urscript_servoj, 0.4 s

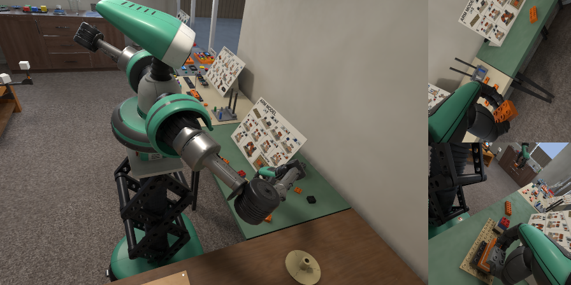R joints 58 64 -76 95 113 -66 -84, 397 -227 92, -1 2 -100, -21 98 2, 25, tips 15 25 123, 23 66 125, 6 66 125, -10 43 56, -22 42 51. L joints 67 146 -112 131 -54 20 99, 141 489 133, 6 20 -98, -92 39 3, 26, tips 15 -25 124, 24 -66 125, 6 -65 125, -10 -43 56, -22 -42 51. Torso joints 336. Base. Camera -170 -791 884, 38 70 -60, 91 -39 11
servoj([1.0172, 1.1148, -1.3230, 1.6616, 1.9760, -1.1596, -1.4720]) # right
rq_move(187) # right
set_thumb([0.015, 0.025, 0.123]) # right
set_index([0.023, 0.066, 0.125]) # right
set_middle([0.006, 0.066, 0.125]) # right
set_ring([-0.010, 0.043, 0.056]) # right
set_little([-0.022, 0.042, 0.051]) # right
servoj([1.1742, 2.5493, -1.9492, 2.2912, -0.9430, 0.3482, 1.7276]) # left
rq_move(187) # left
set_thumb([0.015, -0.025, 0.124]) # left
set_index([0.024, -0.066, 0.125]) # left
set_middle([0.006, -0.065, 0.125]) # left
set_ring([-0.010, -0.043, 0.056]) # left
set_little([-0.022, -0.042, 0.051]) # left
set_torso([0.336])
set_base([0.000, 0.000, 0.0000])

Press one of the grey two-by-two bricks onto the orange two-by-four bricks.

servoj([1.0048, 1.0947, -1.3284, 1.6295, 1.9735, -1.1545, -1.4909]) # right
rq_move(226) # right
set_thumb([0.018, 0.054, 0.113]) # right
set_index([0.022, 0.051, 0.121]) # right
set_middle([0.005, 0.053, 0.120]) # right
set_ring([-0.011, 0.043, 0.055]) # right
set_little([-0.021, 0.041, 0.051]) # right
servoj([1.1647, 2.5425, -1.9415, 2.2936, -0.9448, 0.3418, 1.7382]) # left
rq_move(227) # left
set_thumb([0.019, -0.056, 0.113]) # left
set_index([0.022, -0.051, 0.120]) # left
set_middle([0.005, -0.050, 0.119]) # left
set_ring([-0.010, -0.043, 0.055]) # left
set_little([-0.021, -0.041, 0.052]) # left
